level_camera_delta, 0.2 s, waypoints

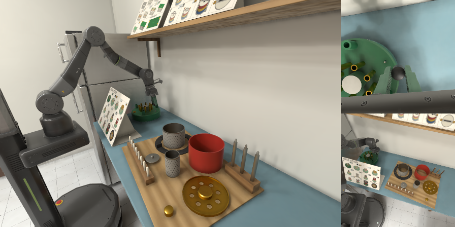R -133 377 1118, 18 98 9, 49 -1 -87, 25. Base. Camera 520, -2 39 92, 100 4 0

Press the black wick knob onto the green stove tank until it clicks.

R491517538501500500491
